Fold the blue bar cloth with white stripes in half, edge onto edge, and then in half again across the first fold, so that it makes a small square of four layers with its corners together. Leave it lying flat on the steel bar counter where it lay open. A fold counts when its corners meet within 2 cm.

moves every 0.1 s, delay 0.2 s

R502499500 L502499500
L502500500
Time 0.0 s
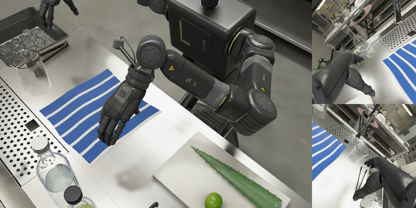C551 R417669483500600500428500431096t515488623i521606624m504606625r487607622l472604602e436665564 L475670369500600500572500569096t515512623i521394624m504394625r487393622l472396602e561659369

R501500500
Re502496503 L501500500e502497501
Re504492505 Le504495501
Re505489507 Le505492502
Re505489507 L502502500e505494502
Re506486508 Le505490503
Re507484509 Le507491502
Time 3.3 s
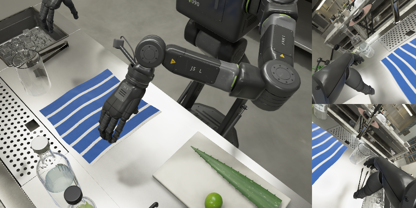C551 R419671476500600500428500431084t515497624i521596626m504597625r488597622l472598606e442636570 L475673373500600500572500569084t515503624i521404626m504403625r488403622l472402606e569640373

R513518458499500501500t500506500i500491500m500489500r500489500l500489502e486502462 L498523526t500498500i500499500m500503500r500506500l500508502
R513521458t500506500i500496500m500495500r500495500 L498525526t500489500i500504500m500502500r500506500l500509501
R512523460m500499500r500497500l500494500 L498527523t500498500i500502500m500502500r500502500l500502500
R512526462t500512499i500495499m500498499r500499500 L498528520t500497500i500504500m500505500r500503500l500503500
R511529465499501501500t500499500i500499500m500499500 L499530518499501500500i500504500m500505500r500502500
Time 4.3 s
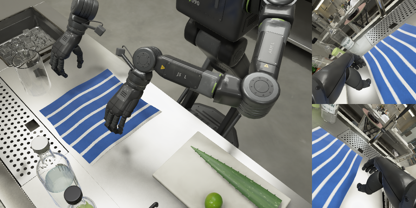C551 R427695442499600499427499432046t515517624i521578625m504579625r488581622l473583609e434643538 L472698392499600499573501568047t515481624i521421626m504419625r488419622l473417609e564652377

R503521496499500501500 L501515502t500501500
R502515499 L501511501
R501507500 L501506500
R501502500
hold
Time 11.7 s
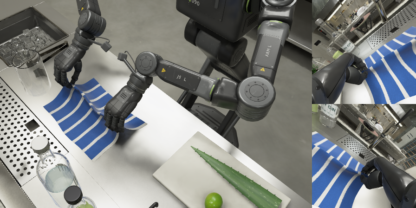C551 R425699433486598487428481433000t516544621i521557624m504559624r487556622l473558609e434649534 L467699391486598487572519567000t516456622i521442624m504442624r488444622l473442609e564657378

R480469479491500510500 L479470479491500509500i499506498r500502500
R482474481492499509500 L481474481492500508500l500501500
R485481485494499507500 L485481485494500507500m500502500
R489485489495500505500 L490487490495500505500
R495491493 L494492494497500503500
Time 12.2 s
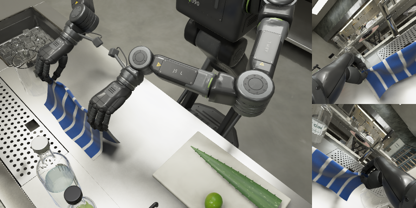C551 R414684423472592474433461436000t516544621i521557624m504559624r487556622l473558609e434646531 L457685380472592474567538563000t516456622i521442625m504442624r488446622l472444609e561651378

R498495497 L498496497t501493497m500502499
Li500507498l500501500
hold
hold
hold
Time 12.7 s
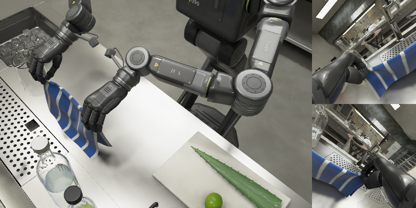C551 R412681420469590471434457438000t516544621i521557624m504559624r487556622l473558609e434646529 L454682378469590471566543562000t516456622i521442625m504443624r488446622l472445609e560650378

hold
hold
hold
hold
hold
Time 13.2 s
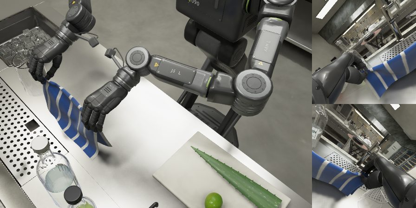C551 R412681421469590471434457438000t516544621i521557624m504559624r487556622l473558609e434646529 L454682378469590471566543562000t516456622i521443625m504443624r488446622l472445609e560650378

hold
hold
hold
hold
hold
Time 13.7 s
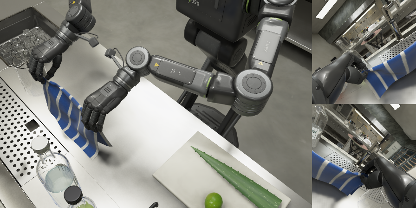C551 R412681421469590471434457438000t516544621i521557624m504559624r487556622l473558609e434646529 L454682378469590471566543562000t516456622i521443625m504443624r488446622l472445609e560650378

hold
hold
hold
hold
hold
hold
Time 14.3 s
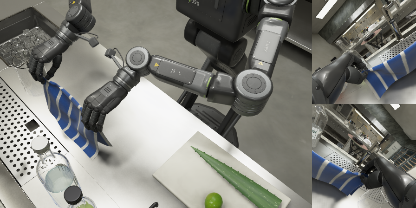C551 R412681421469590471434457438000t516544621i521557624m504559624r487556622l473558609e434646529 L454682378469590471566543562000t516456622i521443625m504443624r488446622l472445609e560650378

R507499506 L507499506
R514500512 L514500512
R522502520499500501500 L522502519500500501500
R527504525e500502519 L527504524e512504496
R531508530e501502522 L531507529e511505497
R533510532 L533510531e511507498
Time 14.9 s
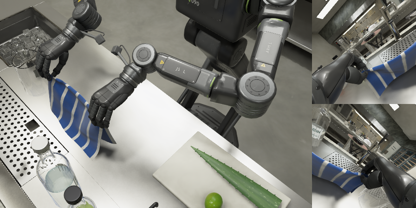C551 R417682426468590470435456438000t516544621i521557624m504559624r487556622l473558609e434647533 L459683383468590471566543562000t516456622i521443625m504443624r488446622l472445609e562651377

R534515532 L533514532e511512499
R533520531 L533519531500500500500e509515501
R531525529500500500500 L531524530e508518502
R529528528 L530527528e506520504
R528531525 L528531526e506521505
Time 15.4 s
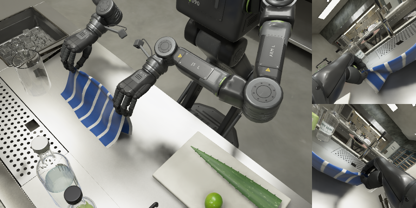C551 R433689440468590470435456438000t516544621i521557624m504559624r487556622l473558609e435649543 L475689398468590470565544562000t516456622i521443625m504443624r488446622l472445609e568656376

R526533523 L525532523e505522506
R522531519 L521530520e504520506
R517528516 L518527516
R512521512 L513520512
R509514508 L509514508
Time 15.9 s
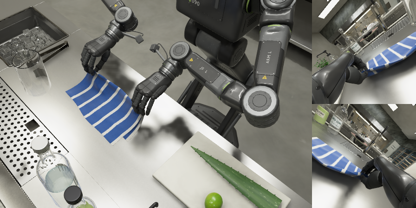C551 R445705452468590470435456439000t516544621i521557624m504559624r487556622l473558609e438659550 L488705409468590470565544562000t516456622i521443625m504443624r488446622l472445609e571667379

R506507504 L505508504
hold
R501500500
L500499500
hold
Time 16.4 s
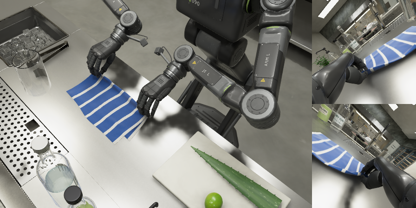C551 R448709454468590470435456438000t516544621i521557624m504559624r487556622l473558609e439661551 L490709412468590470565544562000t516456622i521443625m504443624r488446622l472445609e572670380

hold
hold
R500499500
hold
R500500499 L501499500
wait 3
Lt500496499i500504499m500499500r499498500l500497500
L502499501t500510502i500493500m500491501r499490501l498488502
Rt501504499 Lt499525503i500482501m500486501r500480501l499480501
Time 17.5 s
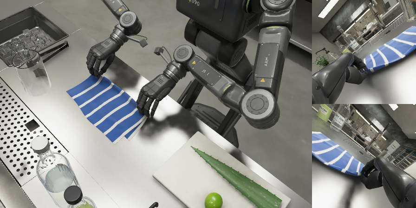C551 R447710454468590470435456438000t516544621i521557624m504559624r487556622l473558609e439661551 L490709412468590470565544562000t516456622i521443625m504443624r488446622l472445609e572670380

L503499502t499529502i500480501m500482501r501477500l500479500
Rm500499500 L504499503499500500500i500485500m500485500
Rt501505499r500499500l500499500 L505497504l501492499
L507494506
Ri499495499 L508491507501500499500
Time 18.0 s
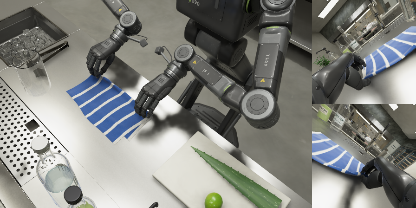C551 R447710454468590470435456438000t516544621i521558624m504559624r487556622l473558609e439661551 L490709412468590470565544562045t515483625i521423626m504423626r488422622l472421610e572671380

Rm500498499r500499500l500499500 L509484508505500496500e497491497
Rt501505498 L508476506508499492500
Rt501506498i500494498r500499500l500499500 L502472498509493491500
Rm500498500 L494474489508487492500
L487480480507483493500
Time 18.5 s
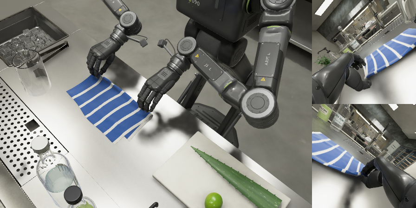C551 R447710454468590470435456438000t516544622i521558625m504558624r487555622l472557609e439661551 L494704415472593474567538564052t515486624i521420625m504420625r488420622l472417610e571668379

Rr500499500 L483488474507483493500
Rm500498499l500499500 L481497471507482494500e483494504
Ri500493498 L481503470506482494500
R501498500 L482510472506482494500
L484515475506482494500
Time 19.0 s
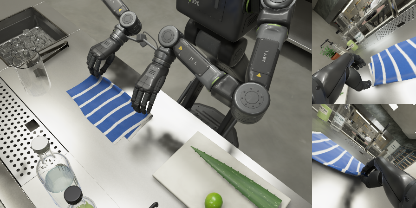C551 R447710454468590470435456438000t516545622i521558625m504557624r487554622l472556609e439661551 L488696406490598482552520583052t515486624i521420625m504420625r488420622l472417610e563665381

Rt501507498 L487519480506482494500
L492520486506483494500
Rt501507497 L496517492506485495500
Rm500497500r500499500l500499500 L499513496504487496500e488499507
L500506499502492498500
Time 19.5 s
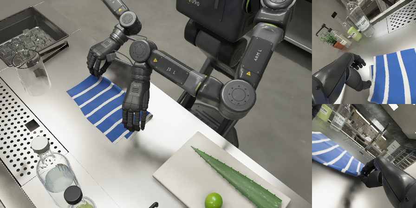C551 R447710454468590470435456438000t516545622i522558625m504557624r487554622l472555609e439661551 L481704396505600492526506596052t515486624i521420625m504420625r488420622l472417610e554667386

hold
Rt501508497i499493498m500498499
L502499500500500500500
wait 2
L501503501
L500509502501501499500
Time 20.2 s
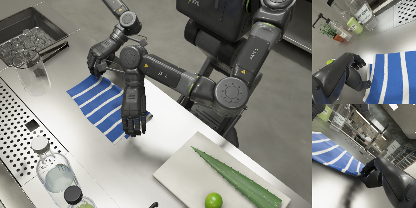C551 R447710454468590470435456438000t516544622i521557625m504556625r487553622l472555609e439661551 L481708395510599497515501599052t515486624i521420625m504420625r488420622l472417610e551667388

L500513502501501498500
L501513501
L502510500
L502506500
L502503500
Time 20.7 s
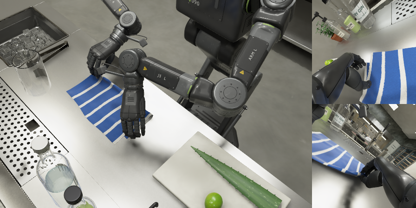C551 R447710454468590470435456438000t516544622i521557625m504556625r487553622l472555609e439661551 L481713396512599498516500599052t515486624i521420625m504420625r488420622l472417610e551669389

hold
L502502500
hold
L502501499
hold
hold
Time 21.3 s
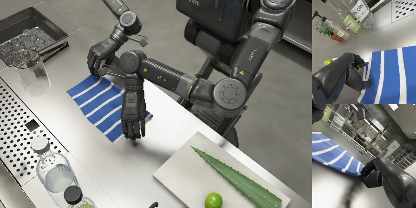C551 R447710454468590470435456438000t516544622i521557625m504556625r487553622l472555609e439661551 L481713396511599497516501599052t515486624i521420625m504420625r488420622l472417610e551669389

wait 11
L502502500499501500500
hold
hold
L502502500500501499500t500503500i500497500m500498500r500497500l500498500
L504502501500506499500i500496500
L506502502500510500500t500505500i500495500m500497500r500497500l500497500
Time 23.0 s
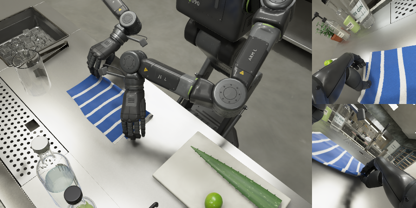C551 R447710454468590470435456438000t516544622i521557625m504556625r487553622l472555609e439661551 L480713396511599496516502599052t515486624i521420625m504420625r488420622l472417610e551669389

L506502502500510500500t500506500i500495500r500498500
L505502502500507500500t500506500
Lm500499500
hold
Lt500504500
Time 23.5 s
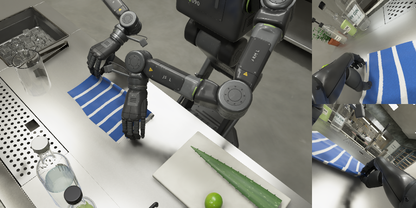C551 R447710454468590470435456438000t516544622i521557625m504556625r487553622l472555609e439661551 L482713396511599495528502596060t515490624i521414625m504416625r488416622l472414610e554669387

hold
Li500500501
hold
L503502501t499505500i500499500m500498500r500498500l501498500
L504502502499502499500t500507500i500496499m500496500r500496500l501496499
L505502503500505499500i500497499m500498500r500497500l500498500
L505502503500507499500t500509500i500494499m500496500r500496500l500497499
L505502502500506500500t500505500i500499500m500498500r500498500l500497499
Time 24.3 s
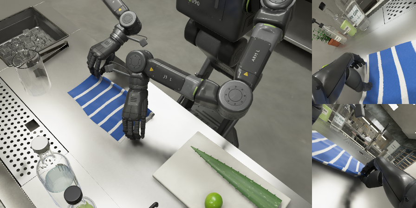C551 R447710454468590470435456438000t516544622i521557625m504556625r487553622l472555609e439661551 L482713397511599494529502596064t515493624i521414626m504414625r488414622l473411609e555669387

L505501502499504500500t500507500i500497500m500496500r500496500l500496499
L505501502499503500500t500504500m500497500
L503501502500503500500i500499500
Lt501499500i500503500m500501500r500502500l500501500
L502501500t501492501i500505501m500503500r500507500l500505501
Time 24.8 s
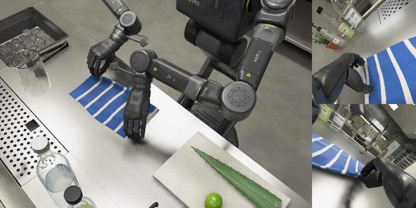C551 R447710454468590470435456438000t516544622i521557625m504556625r487553622l472555609e439661551 L483713398511599493537502593080t514503624i521408625m504409625r488409622l473408608e557669385

Lt501486502i500507501m500504500
Lt501486501i500507500m500504500
Lt501492500i500504500m500502500r500502500l499498499
Lt501497500m500501500r500503500l499499499
Lt501498500i500501500m500502500r500504500l499501498
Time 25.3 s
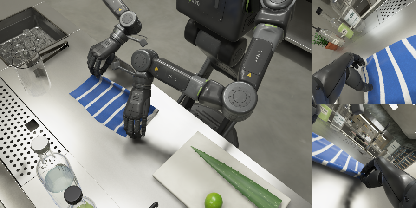C551 R447710454468590470435456438000t516544622i521557625m504556625r487553622l472555609e439661551 L484713398511599494538501592067t514495625i521415626m504413625r488415622l474416611e557669385

Lt501499500r500504500
L502501499t501500500
L502496499m500501500l499500499
L502490500r500501500l500501500
L501484500
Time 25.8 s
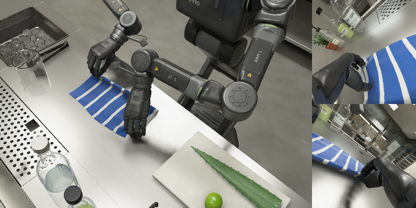C551 R447710454468590470435456438000t516544622i521557625m504556625r487553622l472555609e439661551 L484713398511599494538501592064t514494625i521417625m504415625r488420622l473418609e557669385

L501483500t500502500i500493500m500495500r500490499l500493500
L501488500t500504500i500491500m500493500r500488500l500488499
Li500493500m500494500r500490500
hold
Ll500499500
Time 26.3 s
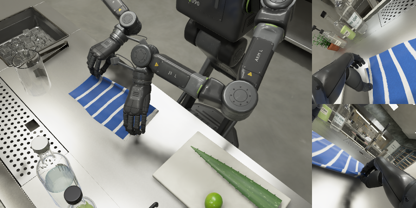C551 R447710454468590470435456438000t516544622i521557625m504556625r487553622l472555609e439661551 L484708398511599494538502592070t515496625i521411626m504411625r488412622l472411609e557667384

L503499504501501501500
L509498513504505502500
L515499525506509502500
L521499535508510502500
L523500541508510503500
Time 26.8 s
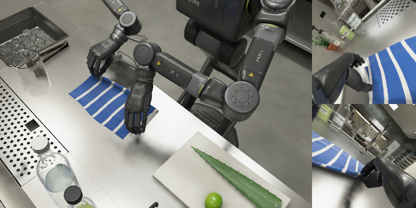C551 R447710454468590470435456438000t516544622i521557625m504556625r487553622l472555609e439661551 L486707402509600497544499590075t515498625i521408626m504408625r488408622l472408608e559668384

L523502540508510503500e512510500
L520504535508510503500e512508499
L515507525508510502500
L509508514506508502500
L504506506504505501500
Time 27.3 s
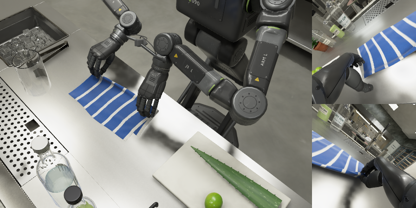C551 R447710454468590470435456438000t516544622i521557625m504556625r487553622l472555609e439661551 L496709420505600509558490581075t515498625i521408626m504408625r488408622l472408608e565672383

L502504502
L502501502
L504500503
L505499505
L506500506
